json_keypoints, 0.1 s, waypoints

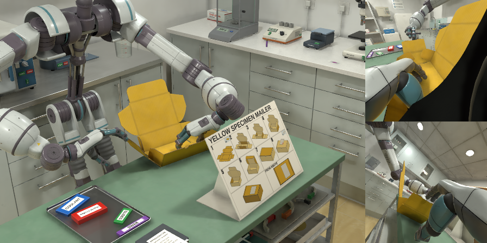R 552 -270 976, 23 74 -63, 19 60 78, 101, tips 21 -3 153, 30 118 155, 6 120 155. L 639 65 906, -47 5 -88, 24 97 -7, 82, tips 24 -7 154, 30 -110 155, 7 -110 154. Base. Camera 1962 -1328 1905, -63 65 -42, 72 69 -2
{"right": {"points": [524.1, -358.9, 1051.6, 540.7, -306.4, 929.0, 563.2, -233.5, 1023.1], "thumb": [21.3, -2.5, 153.2], "index": [30.1, 118.4, 154.6], "middle": [6.1, 119.7, 154.5]}, "left": {"points": [695.5, 58.7, 1011.9, 651.7, 114.6, 902.4, 627.2, 15.4, 909.5], "thumb": [24.4, -7.3, 153.8], "index": [30.2, -110.1, 154.8], "middle": [6.6, -110.1, 153.6]}, "base": [0.0, 0.0, 0.000]}

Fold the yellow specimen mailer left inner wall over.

{"right": {"points": [527.8, -351.5, 1040.4, 545.6, -295.6, 922.7, 565.7, -230.3, 1006.0], "thumb": [21.3, 3.5, 153.2], "index": [30.1, 112.4, 154.6], "middle": [6.1, 110.1, 154.5]}, "left": {"points": [693.4, 59.5, 1005.7, 650.3, 115.7, 895.9, 625.8, 15.8, 902.9], "thumb": [21.8, -6.4, 153.8], "index": [30.1, -109.6, 154.8], "middle": [5.9, -108.9, 154.6]}, "base": [0.1, 0.1, 0.000]}
